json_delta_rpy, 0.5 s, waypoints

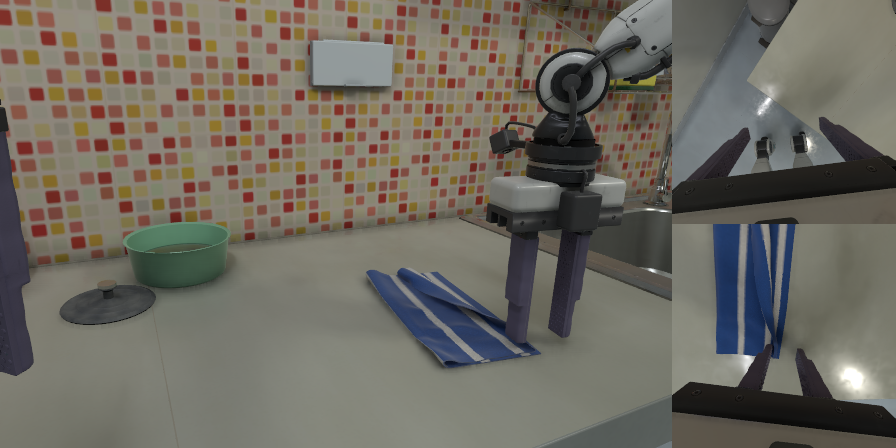R 196 -530 24, 0 0 -100, -82 -57 0, 44. L 471 -74 148, 0 0 -100, 0 -100 0, 128. Camera 239 0 277, 34 -90 -28, -94 -35 1

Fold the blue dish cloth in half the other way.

{"right": {"position": {"x": -9.0, "y": -6.3, "z": -8.1}, "rotation": {"roll": -0.1, "pitch": 0.1, "yaw": 0.0}}}
